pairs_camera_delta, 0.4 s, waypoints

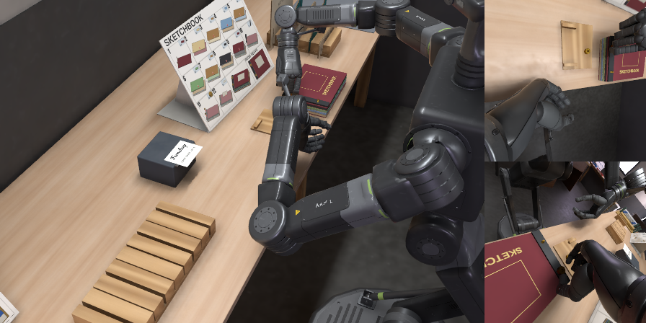R 154 -212 1698, -1 76 65, 7 65 -76, 13, tips 17 27 107, 17 67 107, 7 43 74, -10 40 66, -21 39 60. L 218 -86 1502, 83 1 56, 51 -45 -73, 18, tips 15 -30 125, 21 -64 126, 4 -63 126, -12 -64 122, -27 -66 109. Base. Camera 1016, 0 -75 -66

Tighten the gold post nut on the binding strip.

R: position x=+1 y=-1 z=+1 rotation rx=+0.7 ry=-2.4 rz=-3.0 grip=-1 thumb thumb_x=+0 thumb_y=+0 thumb_z=+0 index index_x=+0 index_y=+0 index_z=+0 middle middle_x=+0 middle_y=+1 middle_z=-1 ring ring_x=+0 ring_y=+0 ring_z=+0 little little_x=+0 little_y=+0 little_z=+0 | L: position x=+1 y=+0 z=+0 rotation rx=+0.0 ry=-0.1 rz=+0.1 grip=-1 thumb thumb_x=+0 thumb_y=+0 thumb_z=+0 index index_x=+0 index_y=+0 index_z=+0 middle middle_x=+0 middle_y=-1 middle_z=+0 ring ring_x=+0 ring_y=-1 ring_z=+0 little little_x=+0 little_y=+0 little_z=+0 | base forward=+0 left=+0 turn_left=+0.0
